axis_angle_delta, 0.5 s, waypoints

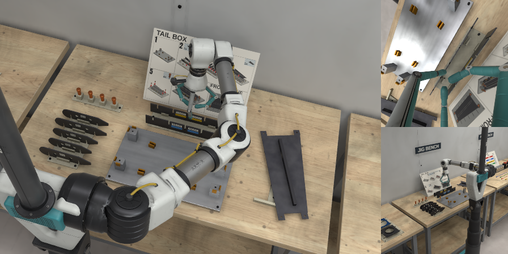R 609 -220 119, -21 0 -98, 98 0 -21, 8, tips 0 0 199, 14 8 146, -14 7 146. Base. Camera -379 -410 1446, 57 11 -81, 27 -96 6

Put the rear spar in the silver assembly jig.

position: 0.0 0.0 0.2; rotation: 0.45 0.89 -0.05 0.1; gripper: 5.2; thumb: 0.0 -4.1 0.9; index: 2.2 1.3 3.8; middle: -2.2 1.3 3.8
base: 0.0 0.0 0.0
